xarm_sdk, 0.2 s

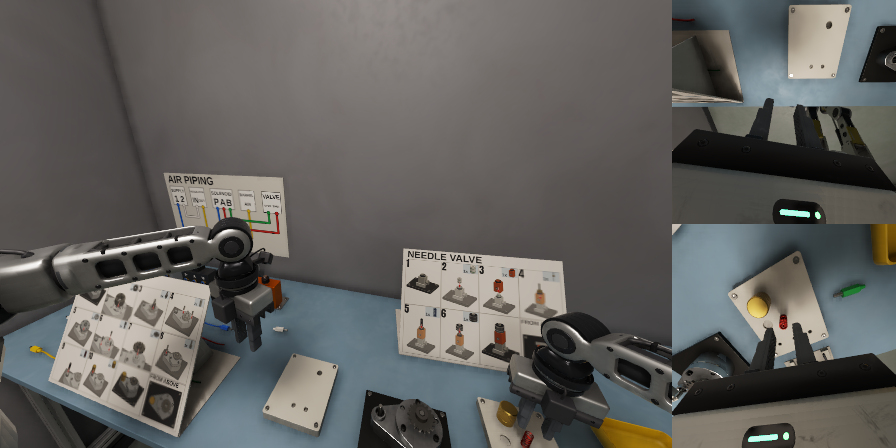R 534 -139 82, 0 0 -100, 0 -100 0, 25. L 329 359 213, 0 0 -100, 0 -100 0, 30. Base. Camera 121 46 564, 82 47 -33, 49 -87 0
right.set_servo_cartesian([533.8, -139.1, 81.6, -179.9, -0.1, 0.0])
right.set_gripper_position(189)
left.set_servo_cartesian([329.1, 359.2, 212.9, -179.9, -0.1, 0.1])
left.set_gripper_position(228)
base.move(0.0, 0.0, 0.0)

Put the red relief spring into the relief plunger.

right.set_servo_cartesian([533.3, -138.3, 65.6, -179.9, -0.1, -0.1])
left.set_servo_cartesian([329.1, 359.2, 212.8, -179.9, 0.0, 0.1])
